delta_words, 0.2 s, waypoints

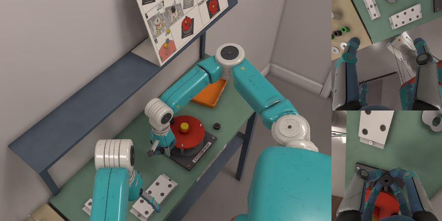R -61 1010 660, 1 100 -1, -40 1 92, 21, tips 0 -18 123, 17 0 123, 0 17 122, -17 0 123. L -131 778 358, 0 100 0, 27 0 96, 126, tips 0 73 123, 73 0 123, 0 -73 123, -73 0 123. Camera 1100, -4 77 64, 100 5 0

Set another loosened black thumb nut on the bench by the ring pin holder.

R left 20 down 30 cw 48 close 14t500516491i477498487m500480489r523498487 L right 0
